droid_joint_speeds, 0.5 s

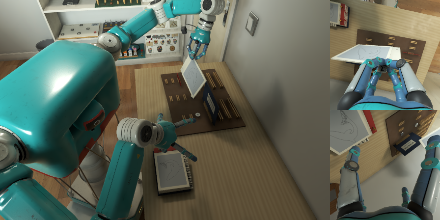R joints 69 32 -44 120 60 -79 40, 435 22 984, 37 60 -71, 49 52 70, 126, tips 0 -73 124, 96 0 108, 0 73 123, -95 0 110. L joints 68 89 -41 97 120 -112 28, 383 415 1035, -20 -22 -95, -98 12 18, 3, tips 0 7 122, 8 0 122, 0 -9 122, -8 0 122. Torso joints 361. Base. Camera 527 -369 1549, -22 64 -74, 94 33 0

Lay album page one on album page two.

[0.00, 0.00, 0.00, 0.00, 0.00, 0.00, 0.00, 0.00, 0.000, 0.000, 0.000, 0.000, 0.000, 0.000, 0.000, 0.000, 0.000, 0.000, 0.000, 0.000, 0.17, -0.51, -0.15, 0.03, 0.21, 0.25, 0.75, 1.00, 0.000, 0.000, 0.000, 0.000, 0.000, 0.000, 0.000, 0.000, 0.000, 0.000, 0.000, 0.000, 0.001, 0.000, 0.000, 0.000]
